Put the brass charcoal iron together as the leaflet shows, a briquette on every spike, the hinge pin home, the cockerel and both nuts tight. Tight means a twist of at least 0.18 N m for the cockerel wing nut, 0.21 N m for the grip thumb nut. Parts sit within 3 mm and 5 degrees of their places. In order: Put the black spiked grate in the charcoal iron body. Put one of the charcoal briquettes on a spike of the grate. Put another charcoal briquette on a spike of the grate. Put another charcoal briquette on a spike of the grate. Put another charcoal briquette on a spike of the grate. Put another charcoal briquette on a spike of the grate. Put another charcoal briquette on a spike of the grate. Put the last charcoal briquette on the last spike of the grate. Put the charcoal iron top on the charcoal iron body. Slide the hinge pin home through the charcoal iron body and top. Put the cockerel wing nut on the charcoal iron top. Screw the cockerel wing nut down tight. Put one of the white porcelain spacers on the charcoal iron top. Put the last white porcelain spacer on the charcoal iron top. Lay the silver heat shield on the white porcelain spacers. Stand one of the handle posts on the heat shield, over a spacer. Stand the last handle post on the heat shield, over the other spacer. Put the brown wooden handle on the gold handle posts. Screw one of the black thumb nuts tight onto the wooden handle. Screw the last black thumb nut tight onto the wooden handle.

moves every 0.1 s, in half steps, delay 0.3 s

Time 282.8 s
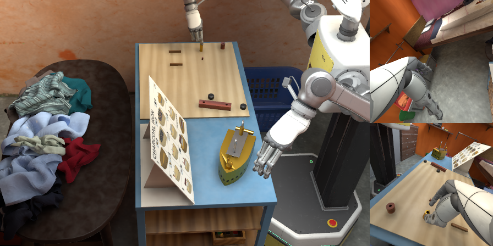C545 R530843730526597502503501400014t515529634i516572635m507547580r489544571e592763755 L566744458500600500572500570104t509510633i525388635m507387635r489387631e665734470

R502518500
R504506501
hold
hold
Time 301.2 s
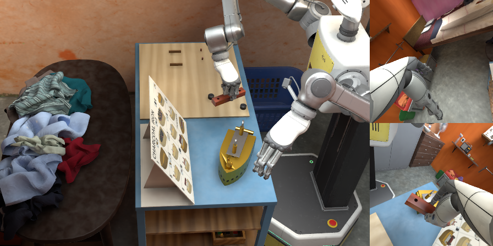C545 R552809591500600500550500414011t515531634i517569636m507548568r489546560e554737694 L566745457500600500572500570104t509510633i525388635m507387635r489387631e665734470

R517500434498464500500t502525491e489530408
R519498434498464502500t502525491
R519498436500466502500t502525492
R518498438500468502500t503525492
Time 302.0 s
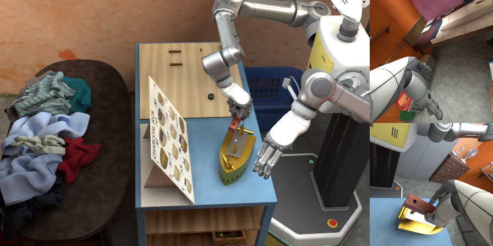C545 R559809562500600500587500450011t515531634i520569636m507548568r489546560e549750657 L566745457500600500572500570104t509510633i525388635m507387635r489387631e665734470

R502512498t504525492
R502504502
hold
hold
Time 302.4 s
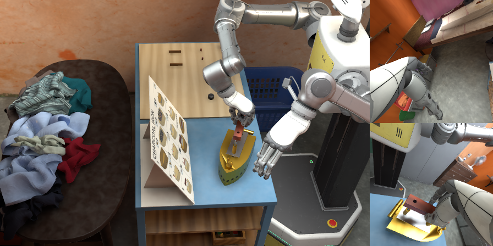C545 R560811556500600500592500461011t515531634i520569636m507548568r489546560e551753647 L566745457500600500572500570104t509510633i525388635m507387635r489387631e665734470

hold
R502498502496510499500
R502500502492518500500
R501500504494514501500
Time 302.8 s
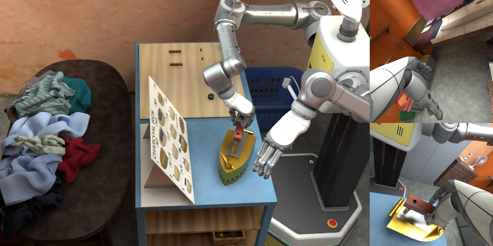C545 R560812556500600500592500461011t515531634i520569636m507548568r489546560e551753647 L566745457500600500572500570104t509510633i525388635m507387635r489387631e665734470

R502500502
R502504500
R502508500t506526491i501476491
R504510503
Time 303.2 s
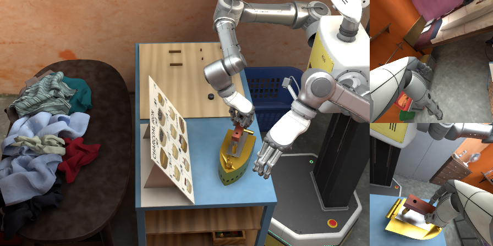C545 R560812556500600497588499453011t515531634i520569636m507548568r489546560e550753651 L566745458500600500572500570104t509510633i525388635m507387635r489387631e665734470

R503510505
R501510504t506526491
R502508502t507525491
R502504500t507525491
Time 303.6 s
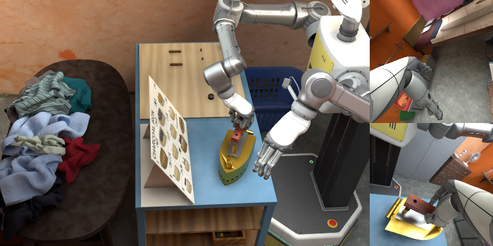C545 R560815556500600497588498453011t515531634i519569636m507548568r489546560e550754651 L566745457500600500572500570104t509510633i525388635m507387635r489387631e665734470

R502502502t507525491
Rt507525491
Rt507525491
Rt507525491
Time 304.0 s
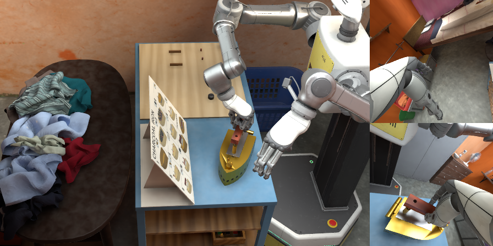C545 R560816556500600496589498454011t515531634i519569636m507548568r489546560e549756651 L566745457500600500572500570104t509510633i525388635m507387635r489387631e665734470

R502508502t507525491e501502494
R502518502t507525491e501508496
R502526502t507525492e499516494
R502534502t507525492e499522496
R502522500t502524492i502475490e499518496
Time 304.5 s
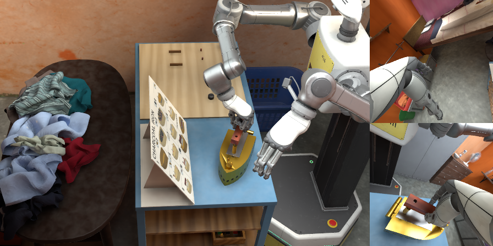C545 R560817556500600496589498454011t515532634i519569636m507548568r489546560e549756651 L566745457500600500572500570104t509510633i525388635m507387635r489387631e665734470

Rt502524492e500506498
Rt503525491
Rt503525491
Rt502521493i503480493
